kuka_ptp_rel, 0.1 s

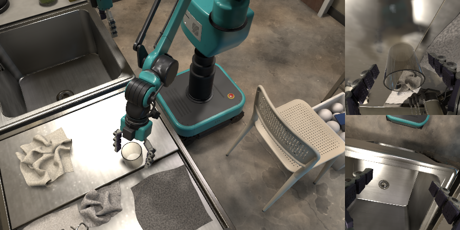R joints -23 29 124 0 90 23, 530 35 113, 0 0 -100, 0 100 0, 116. L joints 32 54 122 0 70 0, 671 578 35, 29 18 -94, -53 85 0, 105. Torso joints 201. Camera 736 978 856, -26 -49 -83, -88 47 0

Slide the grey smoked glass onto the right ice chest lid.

L: PTP_REL {A1 -0.05, A2 0.15, A3 -0.06, A4 -0.10, A5 0.06, A6 0.31}
L: GRIP(65.0)
